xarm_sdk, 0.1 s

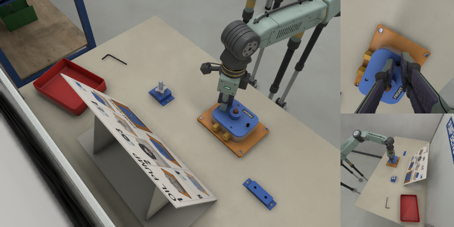R 740 277 75, 0 0 -100, -87 -49 0, 13. Base. Camera 1191 578 766, -36 -45 -82, -78 63 -1
arm.set_servo_cartesian([739.9, 277.4, 75.2, 179.8, 0.0, -60.4])
arm.set_gripper_position(92)
base.move(0.0, 0.0, 0.0)

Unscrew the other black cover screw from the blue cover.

arm.set_servo_cartesian([739.6, 275.6, 74.7, 179.8, 0.0, -88.4])
